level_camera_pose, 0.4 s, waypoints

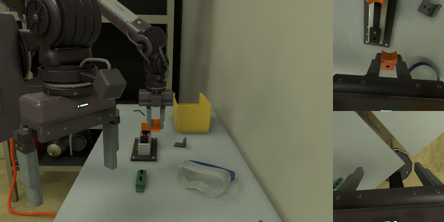R -120 205 348, 0 100 0, -62 0 -78, 110. L -30 331 899, 0 100 0, 100 0 9, 30. Base. Camera 460, 1 30 95, 100 -2 0
R470551337500600500438500422110 L493583475500600500600500509030 B500500500

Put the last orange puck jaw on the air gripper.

L490583478500600500600500502001
